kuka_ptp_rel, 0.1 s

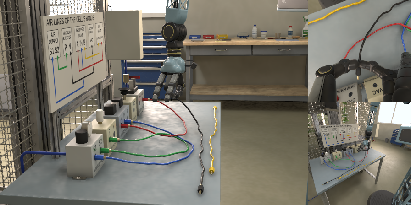R joints 30 63 4 111 18 9 -97, 568 -221 107, 3 11 -99, 64 76 10, 0, tips 0 -14 158, 30 118 163, 0 9 161, -30 112 167. Torso joints 863. Base. Camera 873 1393 493, -13 -96 -24, -99 14 -2

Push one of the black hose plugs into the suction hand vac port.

PTP_REL {A1 -1.21, A2 1.25, A3 -0.56, A4 -3.25, A5 -0.66, A6 2.97, A7 -4.88}
GRIP(0.4)
SET_thumb({thumb_x 0.0, thumb_y 1.0, thumb_z -0.5})
SET_index({index_x 0.0, index_y 1.0, index_z -0.4})
SET_middle({middle_x 0.0, middle_y -1.0, middle_z -1.0})
